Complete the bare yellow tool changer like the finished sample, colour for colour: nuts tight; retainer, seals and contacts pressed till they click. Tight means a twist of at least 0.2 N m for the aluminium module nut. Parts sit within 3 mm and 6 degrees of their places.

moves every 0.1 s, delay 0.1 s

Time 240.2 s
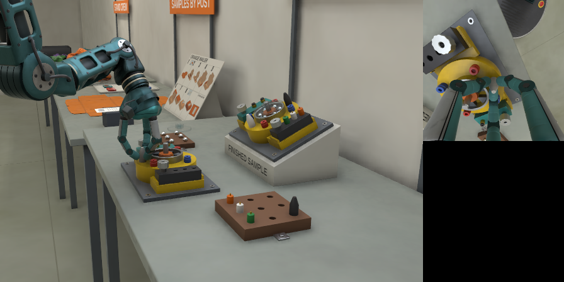C516 R459586518500600500422500563013t500485651i513508652m487508652e412533472

Rt500498500i502501499m499501499
Rt500497499i503501499m498501499
Rt500494501i506503500m494504500
R500500500
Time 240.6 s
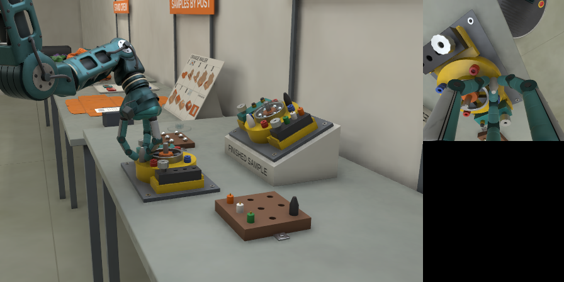C516 R459586518500600500422500563018t500483651i515509651m485509652e412533472

hold
Rt500498501
hold
hold
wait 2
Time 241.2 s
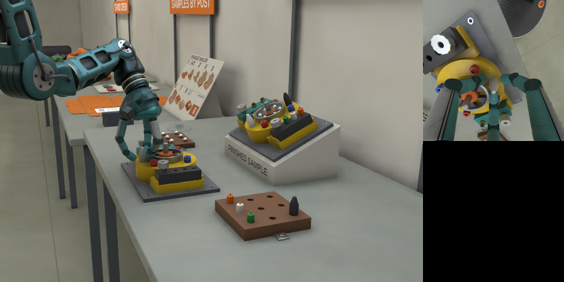C516 R459586518500600500422500563030t500477653i520512652m479512652e412533472

R500493500
R500482500
R508474494
R520471485
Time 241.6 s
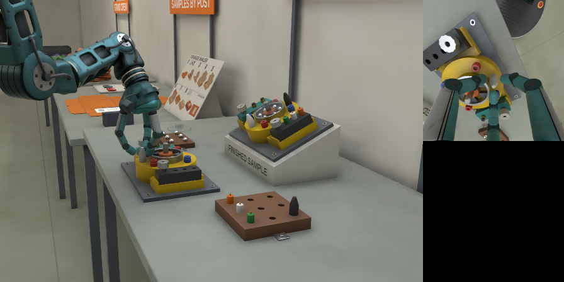C516 R459581518500600500422500563030t500477653i520512652m479512652e413533472

R534477475500499500500
R544488467500498500500
R549497463
R550501462500499499500
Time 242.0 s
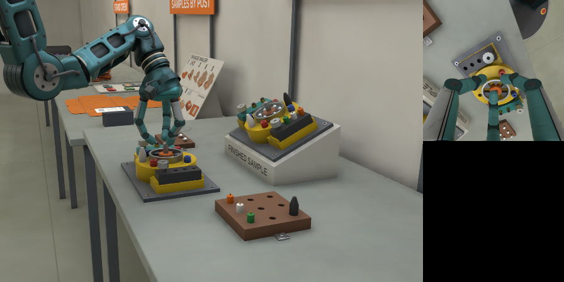C516 R475573506499600500421499562030t500477653i520512652m479512652e416532471

R550503462499498499500
R549504462
R549504462500498499500
R549504462
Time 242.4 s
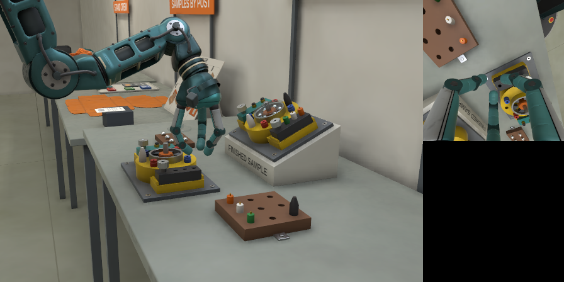C516 R496574489499600500420499560030t500477653i520512652m479512652e425531469

R549504463500499499500
R550504463499498499500
R550504463
R550505463500499499500
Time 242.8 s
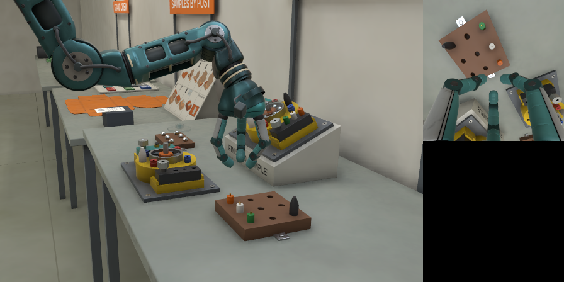C516 R518576473499600500418500558030t500477653i520512652m479512652e438527467

R548509464500498499500
R544515466
R532522476500499499500
R517529488
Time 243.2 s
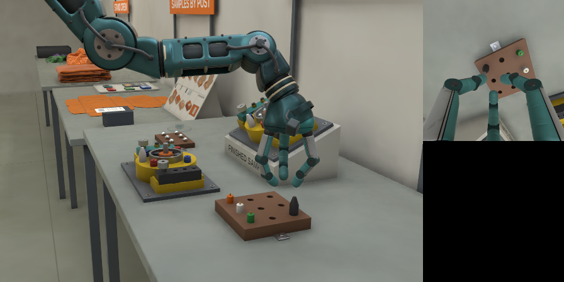C516 R537581457499600500417499556030t500477653i520512652m479512652e456517462

R505529497
R500522501t500501500
R500512502t500505500i497498501m504498500
R500506502
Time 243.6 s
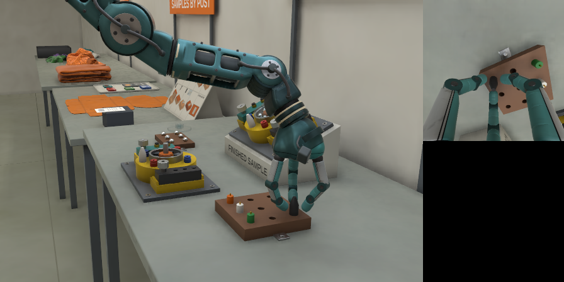C516 R540591455499600500417500556030t500477653i520512652m479512652e463510461

Rt500505500i496498500m504498500
Rt500505500i495497500m504498500
Rt500505500i495497500m504498500
R499500500t500505500m504498500
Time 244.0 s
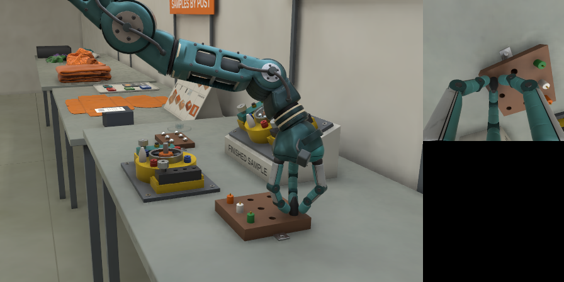C516 R540592456500600500417500556019t500484653i516509653m484509652e464510461

Rt500506500i495497500m504497500
Rt500504498i495497497m504497498
Rt500510494i487492492m512493493
Rt500516490i480488486m520489487
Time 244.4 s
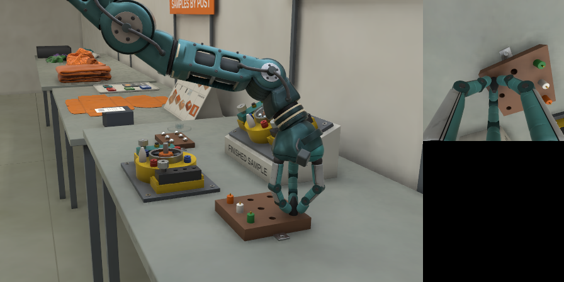C516 R540592456500600500417500556014t500486653i514508653m486508653e464510461

Rt500517490i478488486m521488486
R500493500
R500482500
R493475510500496500500
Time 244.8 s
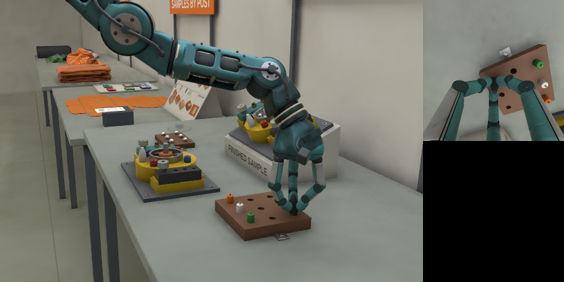C516 R540590456500600500417500556011t500488652i513507652m487508652e463510461

R481474525500491500500
R471479537500486500500
R467485544500483500500
R466490547500482501500
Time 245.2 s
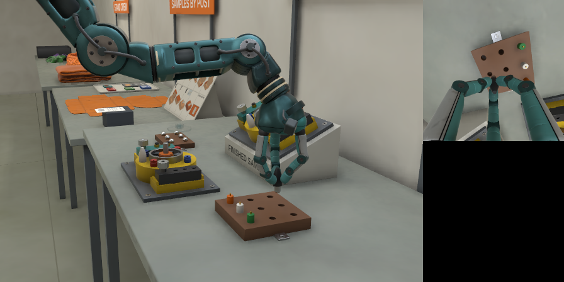C516 R531580467501600500409501543011t500488652i513507652m487508652e452520464

R466492547500482501500
R466493547500482501500
R465494547501482501500
R465493548501482501500
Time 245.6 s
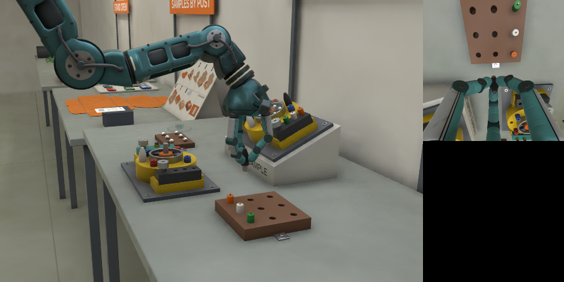C516 R517576488500600499401501517011t500488652i512507652m487508652e439526468

R465493548501483501500
R465493547500483500500
R464493547500482500500
R465495545501482501500
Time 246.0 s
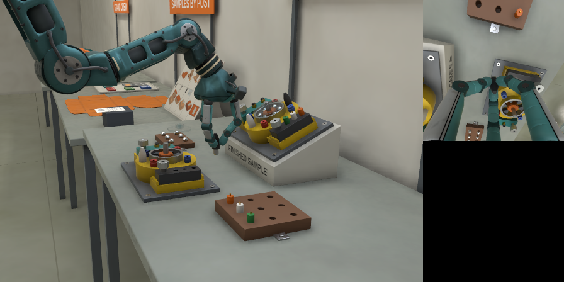C516 R501573508501600499400501490011t500488652i512507652m487508652e429529472

R468498543501483501500
R473504537500486500500
R479511529500490500500
R487516518501494501500
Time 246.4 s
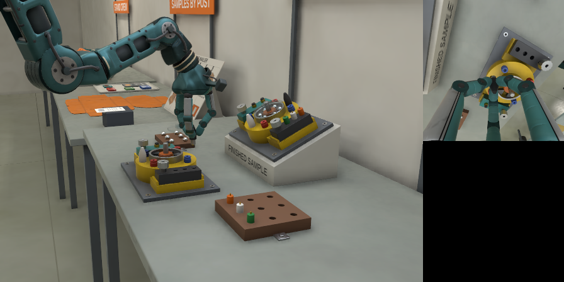C516 R488574525501600499405501468011t500488652i512507652m487508652e424530475

R495516507501497501500
R500512501
hold
hold
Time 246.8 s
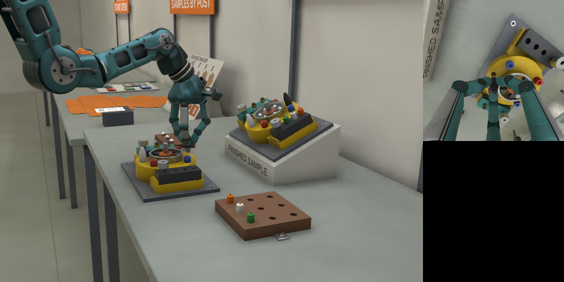C516 R486580529500600500407500464011t500488652i512507652m487508652e423530476

hold
hold
R499500500
R500502500
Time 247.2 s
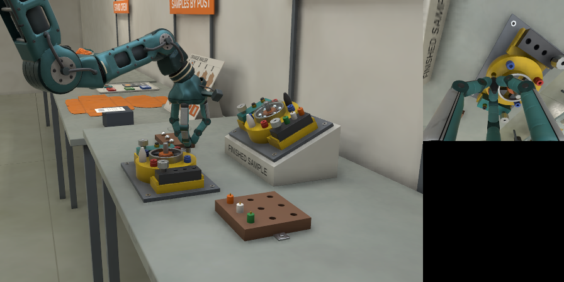C516 R486580529500600500407500464011t500488652i512507652m487508652e423530476

R500505499
R500506499
R500505499
R500504500
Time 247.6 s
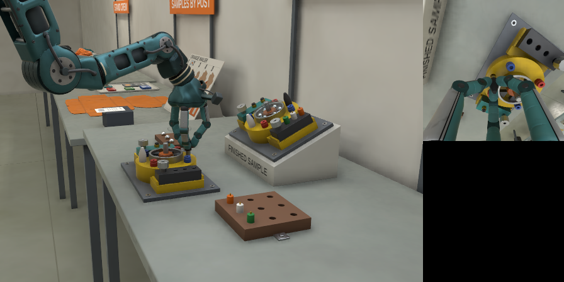C516 R486582528500600500407500464011t500488652i512507652m487508652e423530476

R500504500
R500504500
R500504500
R500504500
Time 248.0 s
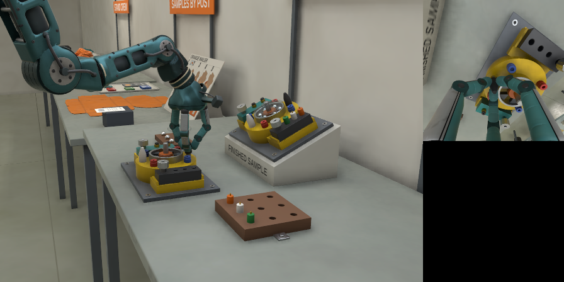C516 R486583528500600500407500464011t500488652i512507652m487508652e423530476

R500504500
R500505500
R500505500
R500504500
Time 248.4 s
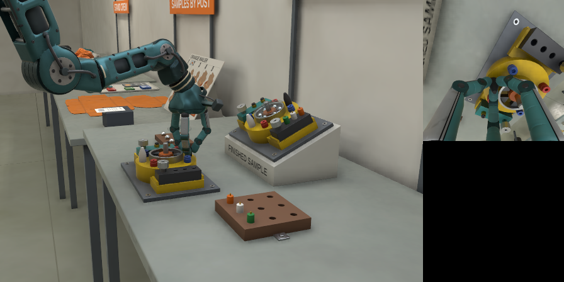C516 R486586528500600500407500464011t500487652i512507652m487508652e423530476

R500500500
hold
hold
hold
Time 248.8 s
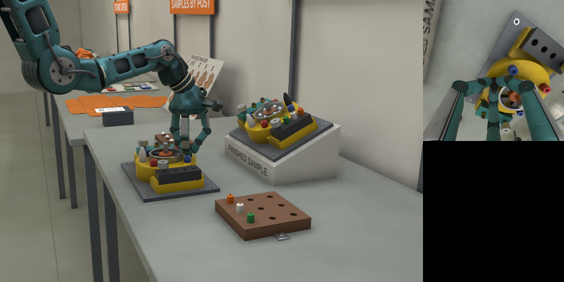C516 R486586528500600500407500464011t500488652i512507652m487508652e423530476

hold
hold
Rt500514492i480489487
Rt500507497i490495495m510494495
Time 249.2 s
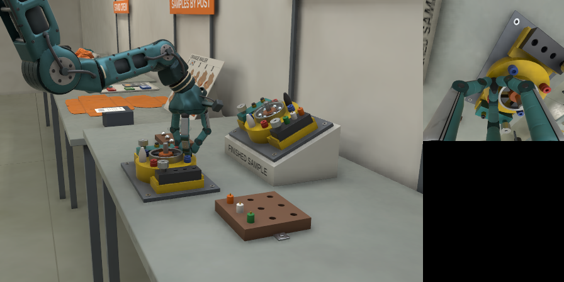C516 R486586528500600500407500464011t500487652i512507652m487508652e423530476

R499501500t500499500i500500501m500500501
Ri501500500m499500500
Rt500499500i501501500m499501500
Rt500499499i502501499m498501499
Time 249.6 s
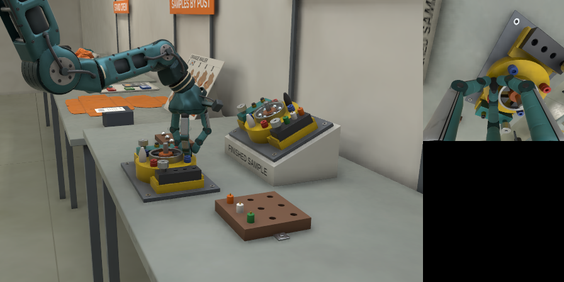C516 R486586528500600500407500464015t500485652i514508653m485509653e423530476

Rt500497499i503502499m497502499
Rt500492500i506504500m494504500
Rt500491500m495503500
Rt500494501m497502501
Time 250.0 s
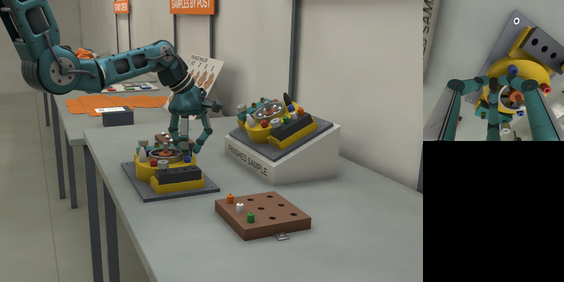C516 R486586528500600500407500464025t500480652i518510652m481511652e423530476

Rt500498500
hold
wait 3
R500494500
R500485500
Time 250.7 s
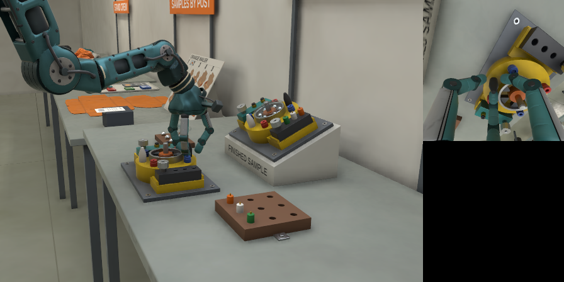C516 R486586528500600500407500464031t500476652i521512653m479512653e423530476

R500474500
R500466500
R500464500
R500468500
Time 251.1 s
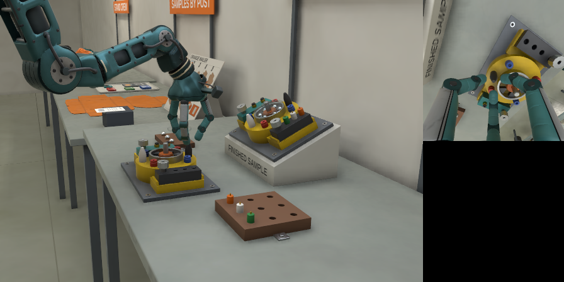C516 R486576528500600500407500464031t500476652i521512653m479512653e423530476

R500475500
R500482500
R500490500
hold
